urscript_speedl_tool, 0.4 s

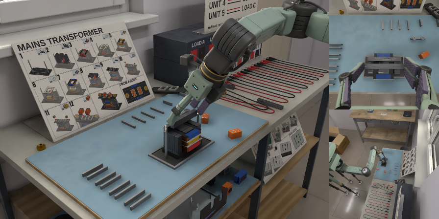R 51 390 769, -37 87 33, 67 0 74, 95. Base. Camera 512, 0 44 90, 100 0 0

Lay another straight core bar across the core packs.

speedl(in_tool([-0.003, -0.003, 0.021, -0.01, 0.01, -0.01]), a=5)
rq_move(72)
set_base([0.000, 0.000, 0.000])
